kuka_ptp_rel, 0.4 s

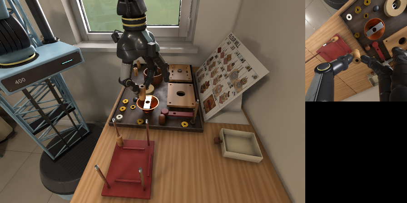R joints -1 23 17 110 -8 48 -59, 641 154 1084, 0 0 -100, 15 99 0, 17, tips 0 -20 175, 30 101 174, 0 20 178, -30 94 176. Torso joints 555. Camera 912 -141 1364, -46 60 -66, 81 59 -3

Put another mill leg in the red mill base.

PTP_REL {A1 2.27, A2 3.93, A3 -2.34, A4 -5.74, A5 0.01, A6 2.03, A7 0.49}
GRIP(2.6)
